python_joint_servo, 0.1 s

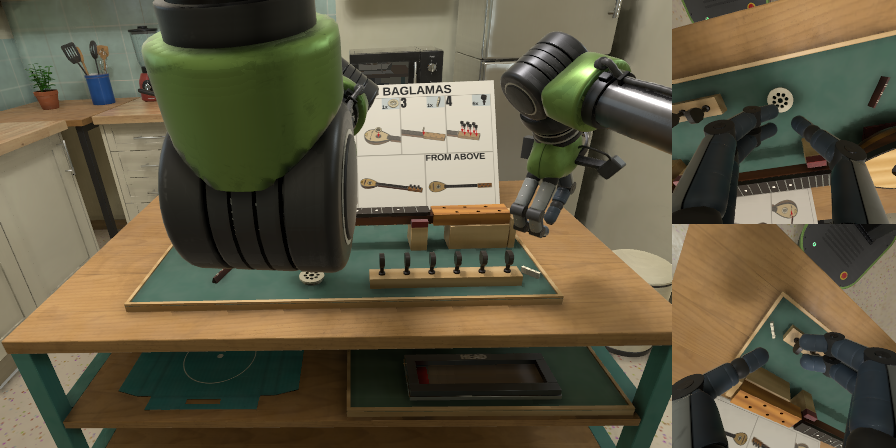R joints -25 0 100 -38 -86 -110, 476 -108 991, 0 0 -100, -69 73 0, 30, tips 0 -24 130, 12 23 131, -12 23 131. L joints -6 3 94 -39 -88 -102, 500 251 974, 0 0 -100, 28 96 0, 14, tips 0 17 146, 12 -15 147, -12 -14 147. Torso joints 829. Base. Camera -102 162 1289, 90 6 -44, 4 -100 -5
right.servo_j([-0.443, 0.001, 1.737, -0.662, -1.501, -1.917])
right.gripper.move(0.030)
right.move_thumb(0.000, -0.024, 0.130)
right.move_index(0.012, 0.023, 0.131)
right.move_middle(-0.012, 0.023, 0.131)
left.servo_j([-0.097, 0.047, 1.633, -0.687, -1.536, -1.780])
left.gripper.move(0.014)
left.move_thumb(0.000, 0.017, 0.146)
left.move_index(0.012, -0.015, 0.147)
left.move_middle(-0.012, -0.014, 0.147)
torso.move(0.829)
base.move(0.000, 0.000, 0.000)

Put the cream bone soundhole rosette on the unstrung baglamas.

right.gripper.move(0.029)
right.move_index(0.012, 0.023, 0.130)
right.move_middle(-0.012, 0.023, 0.130)
left.servo_j([-0.101, 0.044, 1.607, -0.688, -1.516, -1.759])
left.gripper.move(0.027)
left.move_thumb(0.000, 0.022, 0.146)
left.move_index(0.012, -0.022, 0.147)
left.move_middle(-0.012, -0.022, 0.147)
